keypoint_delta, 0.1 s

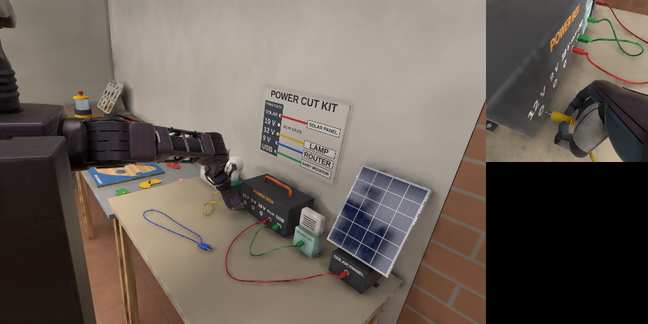R 27 607 1009, 23 83 51, 57 31 -76, 2, tips 15 28 91, 15 48 92, 6 37 56, -9 35 49, -18 34 45. Base. Camera 639, 3 37 93, 100 -8 0

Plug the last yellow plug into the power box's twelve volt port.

R504500501498503496493500503t500503499i500497499m500500500r500500499l500500500 B500500500
